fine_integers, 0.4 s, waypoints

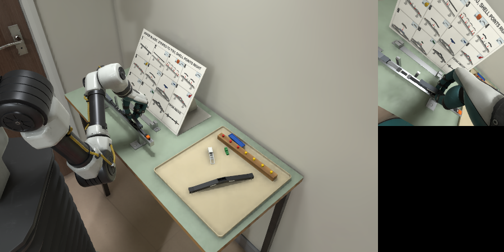R 420 -337 116, -13 18 -97, 58 -78 -23, 8, tips 15 35 124, 24 59 125, 7 58 126, -10 43 56, -21 39 53. Base. Camera -515 -463 916, 73 -7 -68, -10 -100 0
42029,-33695,11633,-27747,-9116,1031,776,1482,3543,12444,2354,5858,12508,663,5780,12571,-983,4326,5586,-2066,3912,5301,0,0,0

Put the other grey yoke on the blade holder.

41559,-32996,11512,-28661,-9420,589,0,1578,4845,12044,2257,5287,12323,565,5114,12255,-997,4344,5540,-2040,3989,5286,3,-1,0
